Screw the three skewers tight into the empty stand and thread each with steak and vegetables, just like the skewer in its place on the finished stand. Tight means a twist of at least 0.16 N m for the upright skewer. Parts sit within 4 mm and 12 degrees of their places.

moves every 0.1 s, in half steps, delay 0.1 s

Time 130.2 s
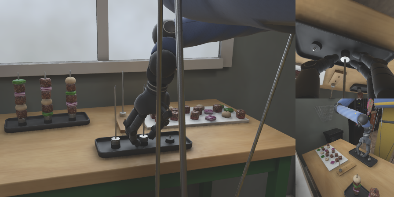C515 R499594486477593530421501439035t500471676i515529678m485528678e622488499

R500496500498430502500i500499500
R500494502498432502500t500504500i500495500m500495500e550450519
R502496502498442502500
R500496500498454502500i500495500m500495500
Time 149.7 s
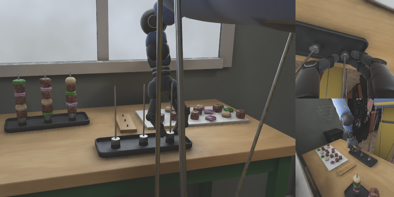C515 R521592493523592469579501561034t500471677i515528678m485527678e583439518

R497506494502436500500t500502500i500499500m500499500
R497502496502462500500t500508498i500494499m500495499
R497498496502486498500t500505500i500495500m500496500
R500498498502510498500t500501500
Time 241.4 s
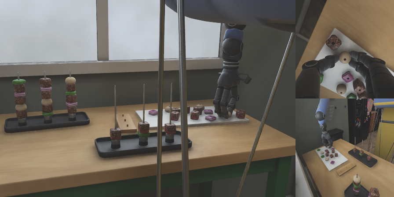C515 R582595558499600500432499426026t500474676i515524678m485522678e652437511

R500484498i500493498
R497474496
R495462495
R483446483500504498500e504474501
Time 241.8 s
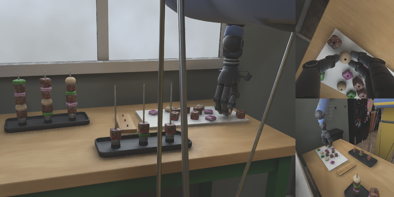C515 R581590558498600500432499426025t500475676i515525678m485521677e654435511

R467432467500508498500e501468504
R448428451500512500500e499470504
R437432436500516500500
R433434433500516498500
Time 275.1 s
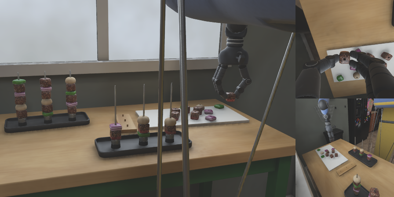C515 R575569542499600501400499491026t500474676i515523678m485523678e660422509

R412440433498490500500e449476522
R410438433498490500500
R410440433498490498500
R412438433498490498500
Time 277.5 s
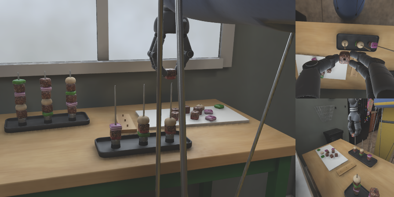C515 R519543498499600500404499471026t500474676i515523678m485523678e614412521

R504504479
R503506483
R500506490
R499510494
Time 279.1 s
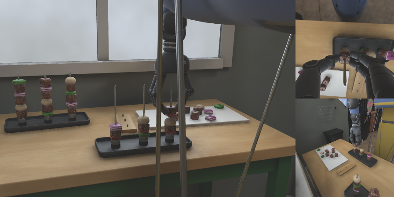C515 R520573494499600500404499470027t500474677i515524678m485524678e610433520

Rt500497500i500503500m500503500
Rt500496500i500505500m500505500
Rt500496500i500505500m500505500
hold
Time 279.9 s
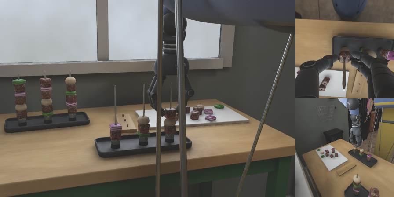C515 R519572496499600500404499470039t500468677i515530678m485530678e610431520

R500444555500496500500
R533472569500488500500
R568506579500480500500e564486494
R585522582500476500500e574490492
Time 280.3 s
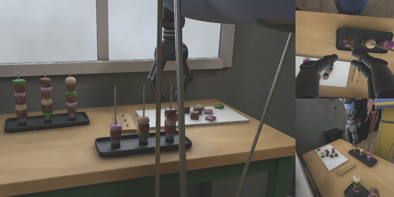C515 R524564509499600500407499464039t500468677i515530678m485531678e620424520

R586526578502474500500e572496491
R585528572502476500500e563502488
R581524572502476500500e555498490
R579526575502476500500
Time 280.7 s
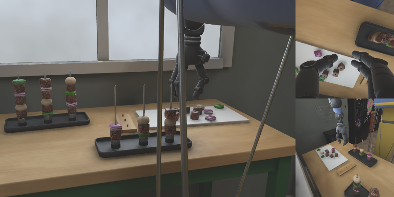C515 R543570527499600500415499447039t500468677i515530678m485531678e633422518

R577528575500476500500
R571522572500478500500e544522486
R564528557502482500500e536538487
R541534533502490500500
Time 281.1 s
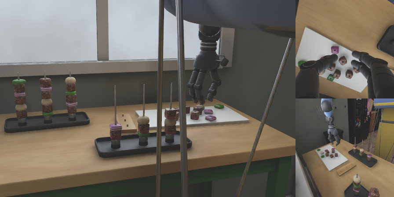C515 R559577543499600499426498433039t500468677i515530678m485531678e643426515

R518536511502496500500
R502522502
R499514496
R499508496
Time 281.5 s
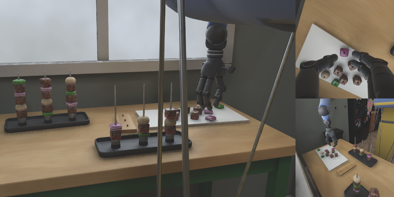C515 R563584547499600499428499431039t500468677i515530678m485531678e643431515

hold
R500498498
hold
hold
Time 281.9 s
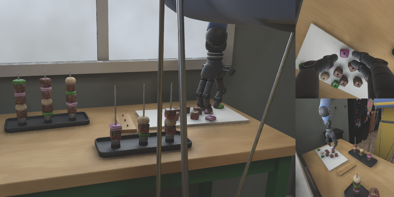C515 R564585547499600500428499431039t500468677i515530678m485531678e643431515

R501510496500504500500
R504522497500510500500
R502530498
R500530498
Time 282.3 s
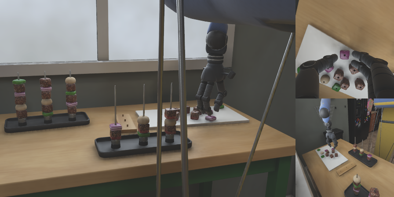C515 R564590547499600499425499434039t500468677i515530678m485531678e643434514

R500526498
R500516498
R500508498
R500504498t500504500i500495500m500495500
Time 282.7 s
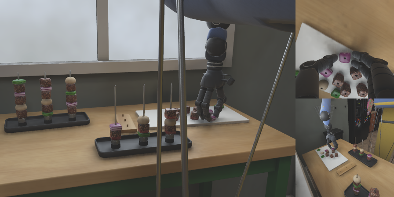C515 R564595547499600499425499434039t500468677i515530678m485531678e641438514

Rt500505500m500494500
R500500498t500505500i500495500
Rt500505500i500495500m500494500
Rt500501500i500499500m500499500
Rt500503499i500497499m500497499
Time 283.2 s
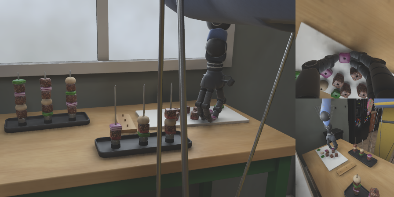C515 R564595547499600500425499434031t500472677i515525678m485526678e641438514

Rt500506498i500495498m500495498
Rt500508498i500494498m500493498
R499498496t500508498
R497496496i500494498
R497492496e493494503
R497484496e496490503
R499470496
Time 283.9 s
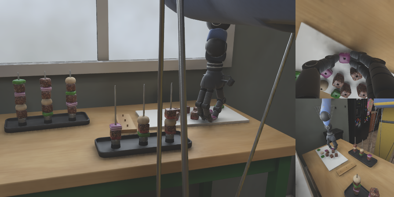C515 R564594547499600500425499434029t500473676i515525678m485525678e641436515

R499458494500502500500
R484440481500506500500
R467424464500508500500
R449418444500512500500e495468505
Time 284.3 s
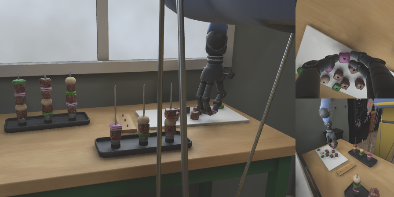C515 R562584544498600500423499436029t500473677i515525678m485525678e644430514

R438416430500516498500e479464510
R431418427500516498500
R432420429498516498500
R434422431498518498500
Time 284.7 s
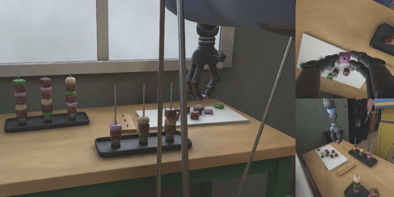C515 R548566530499600501416500445029t500473677i515525678m485525678e640423516

R434424429498518498500e459472510
R429424426498518500500e449470512
R425430425498518500500e441472513
R427450424498516498500
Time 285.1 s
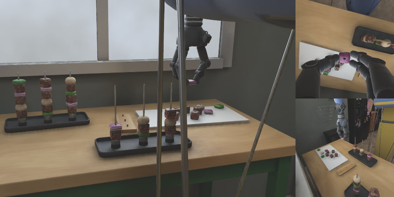C515 R534550515499600501410499457029t500473677i515525678m485525678e630416519

R434466431500516498500
R449484444500514500500
R466494460498510500500
R479496473498506500500
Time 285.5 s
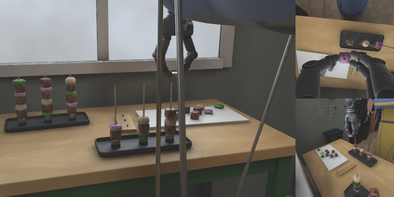C515 R521544502499600501405499468029t500473677i515525678m485525678e618417520

R487496484
R492498489
R495498493
R497498494500502500500
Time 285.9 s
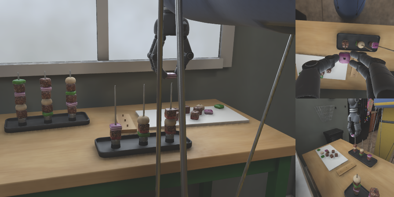C515 R519544499499600500405499470029t500473677i515525678m485525678e616417521

hold
hold
hold
hold
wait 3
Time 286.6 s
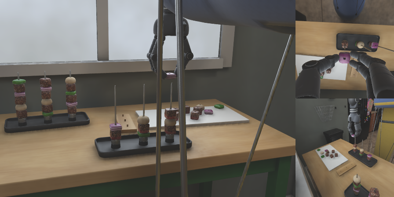C515 R518544499499600500404499470029t500473677i515525678m485525678e616417521

hold
R502500487
R504500479
R505502475
R505504475e498502502
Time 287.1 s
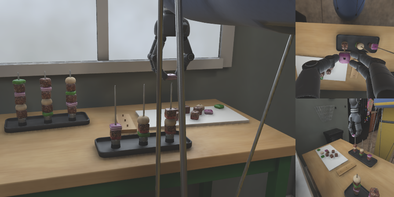C515 R519545496499600500404499470029t500473677i515525678m485525678e616418521

R504506479
R500506490
R501510496
R500514498
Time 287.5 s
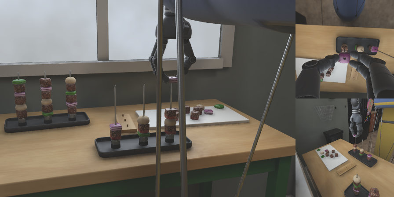C515 R520547493499600500405499470029t500473677i515525678m485525678e615419521

R500520498
R499526496
R499544496
R500562498
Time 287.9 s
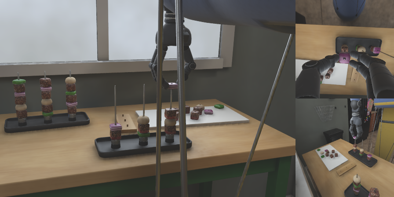C515 R520554493499600500404499470029t500473677i515525678m485525678e615424521

R500566498e497546496
R499556496t500506498i500496499m500496499e495534497
R499538496t500502500i500499500m500498500
R497522496t500499500i500501500m500501500
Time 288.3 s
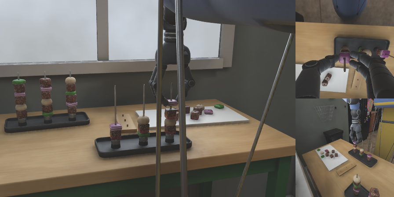C515 R520567494499600500404499470030t500473677i515525678m485525678e613432520

R499510496t500498500i500502500m500502500
Rt500497500i500503500m500504500
Rt500496500i500504500m500504500
R498496498t500496500i500505500m500505500
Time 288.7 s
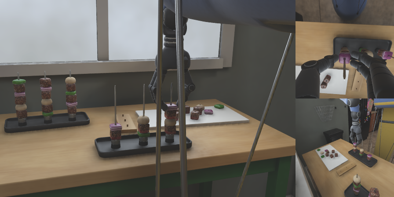C515 R520568493499600500404499470036t500470677i515528678m485529678e613433520

hold
hold
R496490511
R493482528
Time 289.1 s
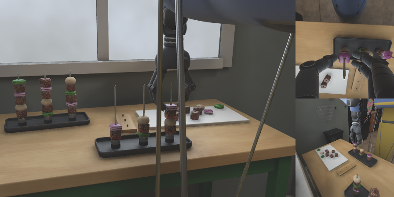C515 R520568495499600500405499470042t500467677i515532678m485532678e613432520

R493470548500504500500
R500462565500510500500t500501500i500499500m500499500
R525458577500520500500e538468499
R548462581500530500500
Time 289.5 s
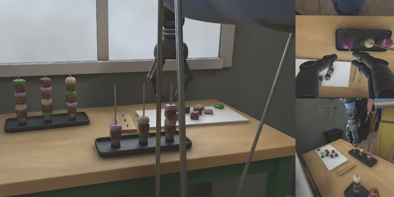C515 R521561509499600500402499478041t500467677i515531678m485532678e618427520

R557488585500536500500t500501500i500499500m500498500
R561522584500538500500m500499500
R559542585502538500500t500504499i500497499m500497499e543526490
R558548583502536500500t500501500i500499500m500499500e533522492
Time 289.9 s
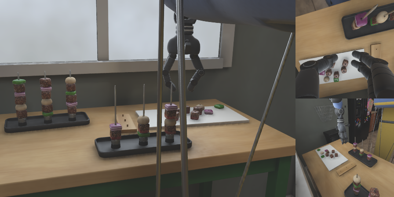C515 R534564528499600500400499506039t500469677i515530678m485530678e631428518

R556546583502534500500t500504499i500497499m500497499
R554544579502534500500t500499500i500500501m500499500
R547544566502530500500
R534544549502522500500t500499500i500501500
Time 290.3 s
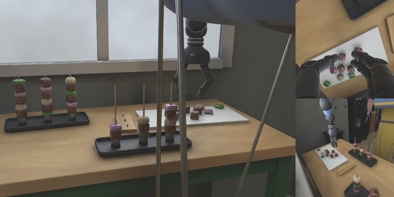C515 R546574546500600500405500531036t500470676i515529678m485529678e636434516

R519538527502514500500i500499500
R506530509
R500522500
R500512498
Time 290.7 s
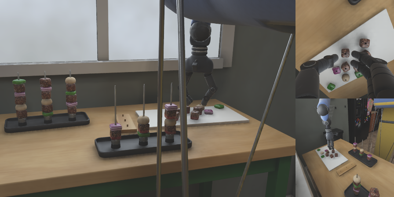C515 R549582550500600500407500537036t500470676i515528678m485529678e635439516

R500506498
R499504496
hold
hold
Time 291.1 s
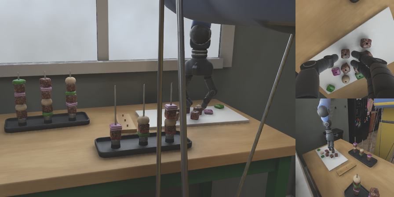C515 R549584550500600500407500537036t500470676i515528678m485529678e635440515

hold
R497508496502498500500e488502502
R495520497502494500500
R496528499500494500500
R500534500
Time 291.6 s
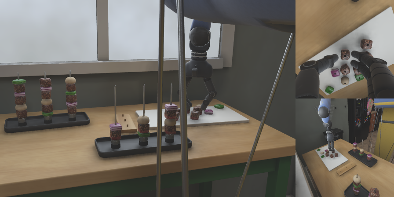C515 R549587550500600501406500534036t500470676i515528678m485529678e633441516

R500528498
R500516498
R499506496
R499502494t500503500i500495500m500496500
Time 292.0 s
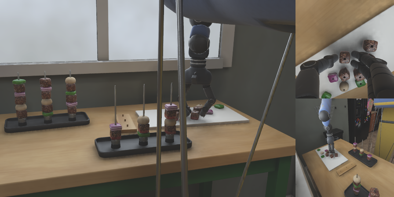C515 R549593550500600500406500534036t500470676i515528678m485529678e632444515

R499500496t500504500
Ri500495500m500496500
R500498498t500504500i500495500m500496500
Rt500499500i500499500m500496500
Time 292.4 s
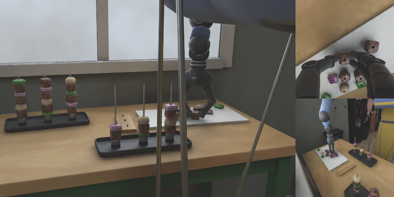C515 R549593550500600501406499534028t500473676i515524678m485525678e632445515

Rt500501500i500499499m500499500
Rt500503499i500497499m500498499
Rt500507498i500495498m500497499
R497494496t500508497i500494498m500495498
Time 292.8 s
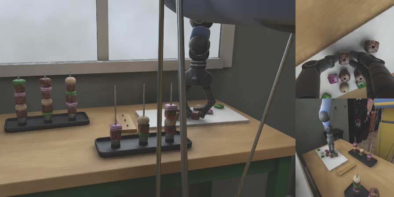C515 R549593550500600501406499534027t500473676i515523678m485524678e632445515

R497490496
R500476498t500507498i500494498
R497460494
R482440481500496500500e501470506
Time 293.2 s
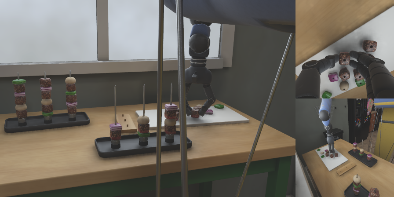C515 R548589549500600501406499534026t500474676i515523678m485524678e633442515

R463426466500490500500e490460510
R439426448500484500500
R422432431500482498500
R417438426500480498500
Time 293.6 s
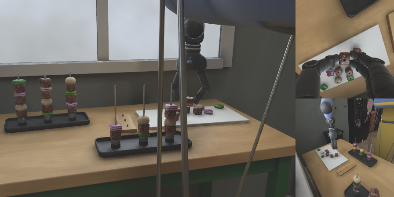C515 R537574539499600501403499524026t500474676i515523678m485523678e629435518

R417438428498478500500e445470512
R420440430498480500500
R418438430500480498500
R417440428500478498500
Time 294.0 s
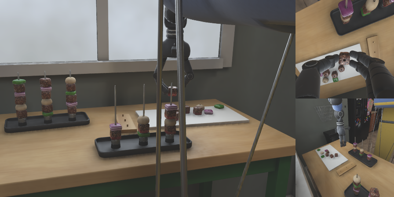C515 R519561524499600501400499508026t500474676i515523678m485523678e617428520

R418440430498480500500e432472507
R417442428498480500500
R417446424498478498500
R414452422500478498500
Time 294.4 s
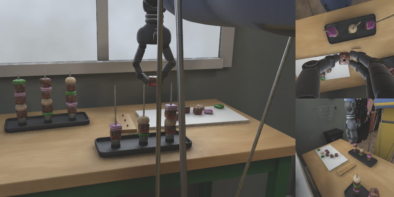C515 R501549508499600501400499492026t500474676i515523678m485523678e600422521

R414464421500478500500e409482495
R416472422500480500500e409482491
R424480429500482500500e402462490
R441488444498486500500e424462486
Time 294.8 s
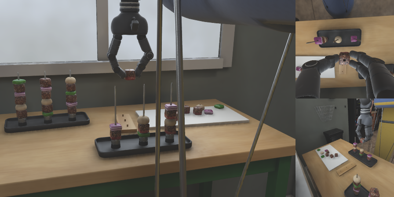C515 R483543492499600501403500477026t500474676i515523678m485523678e579416519

R458492463498490500500
R476494478498492500500
R487500484
R492500489500498502500
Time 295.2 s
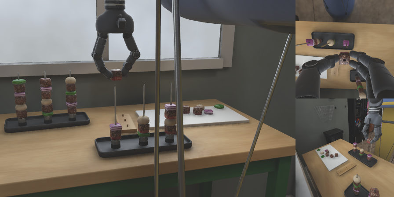C515 R477542486500600500404500471026t500474676i515523678m485523678e571414517

R495498493
R495496495
R497498494
hold
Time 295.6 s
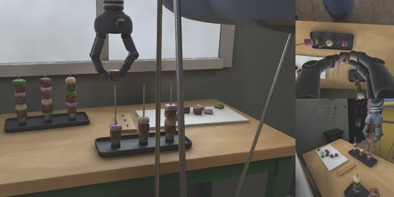C515 R476543485499600500405499470026t500474676i515523678m485523678e570414517

hold
hold
R502498487
R504500479
R503502475
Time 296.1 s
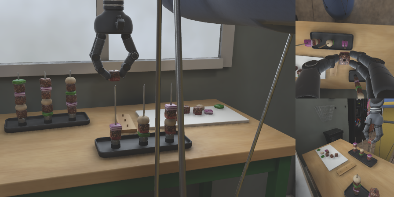C515 R476543484499600500405499470026t500474676i515523678m485523678e570415517

R503504475
R503504483
R500506490
R499510494
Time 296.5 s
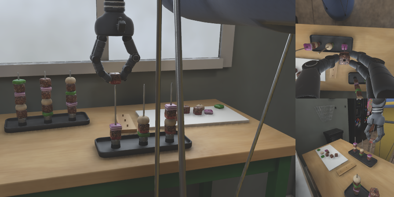C515 R477544480499600500404499470026t500474676i515523678m485523678e570416517

R499514496
R500524498
R500538498e493522497
R498558498
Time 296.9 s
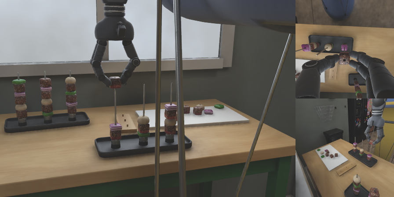C515 R477549480499600500404499470026t500474676i515523678m485523678e569420517

R495574497504500501500
R499574494515500503500
R500560492528500509500
R500554490535500512500e467528488
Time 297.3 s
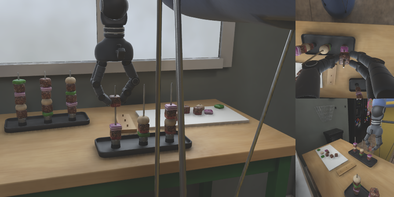C515 R477565480498600507405500470026t500474676i515523678m485523677e565430515

R502550489537500511500t500505498i500496499m500496499
R502540491530500509500t500502500i500499500m500499500
R500530492520500507500t500499500i500501500m500501500
R501516496t500498500i500503500m500502500
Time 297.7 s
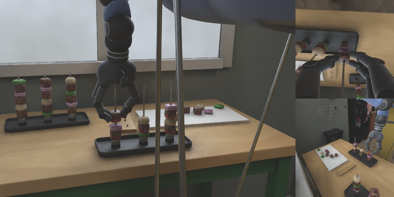C515 R477575480491595529405500470027t500473676i515523678m485524678e557436512

R502504498t500497500i500504500m500504500
Rt500496500i500504500m500504500
Rt500498500i500505500m500504500
R497494496t500499500m500503500
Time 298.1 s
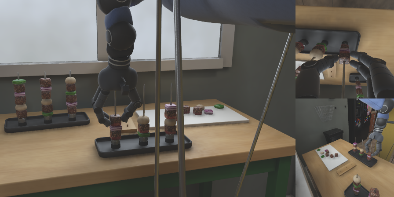C515 R477576480490594531405499470035t500470676i515527678m485528678e557437511

R499480494t500499500i500503500
R498466498498500498500
R493458526480500493500m500501500
R488458557463500489500e559464523
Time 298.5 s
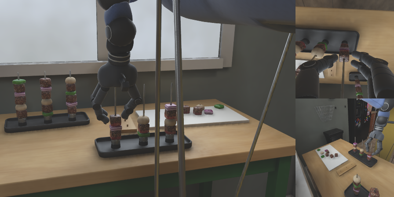C515 R477572480491595529405500470039t500468676i515530678m485530678e560433513

R502468587457502488500e574474525
R523480601461502489500e573486521
R551494600477504494500e575490519
R568504593492506500500
